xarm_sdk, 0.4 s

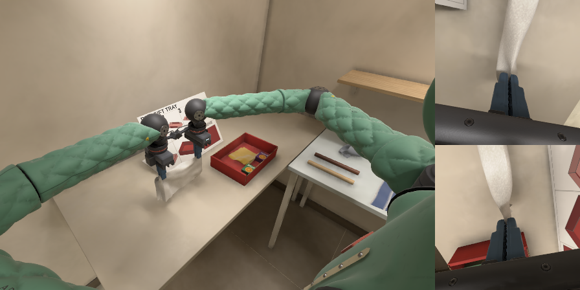R 759 -47 143, 1 0 -100, 98 18 0, 2. L 728 130 143, -1 1 -100, -99 -17 1, 2. Base. Camera 150 326 701, 64 -50 -58, -60 -80 3
right.set_servo_cartesian([758.7, -47.2, 143.0, 179.7, 0.2, 100.2])
right.set_gripper_position(16)
left.set_servo_cartesian([728.1, 129.9, 143.3, 179.7, 0.4, -80.3])
left.set_gripper_position(15)
base.move(0.0, 0.0, 0.0)

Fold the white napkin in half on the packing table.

right.set_servo_cartesian([758.9, -46.9, 142.9, 179.8, 0.2, 100.3])
right.set_gripper_position(24)
left.set_servo_cartesian([728.3, 129.8, 142.8, 179.8, 0.4, -80.3])
left.set_gripper_position(32)
base.move(0.1, 0.0, 0.0)
